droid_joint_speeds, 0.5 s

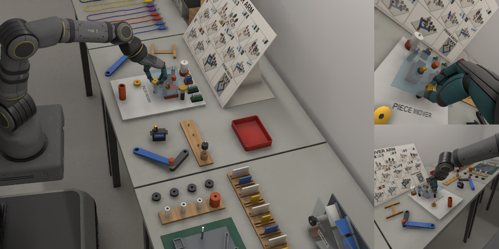R joints 42 9 66 110 -44 42 60, 497 110 62, 0 0 -100, 98 -20 0, 10, tips 17 27 104, 18 50 105, 4 48 105. Torso joints 345. Camera 353 -1159 1134, 14 69 -71, 99 -16 4

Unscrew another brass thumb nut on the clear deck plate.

[0.11, 0.02, 0.09, 0.01, 0.04, -0.05, -0.13, 1.00, 0.000, 0.000, 0.000, 0.000, 0.000, 0.000, 0.000, 0.000, 0.000, 0.001]
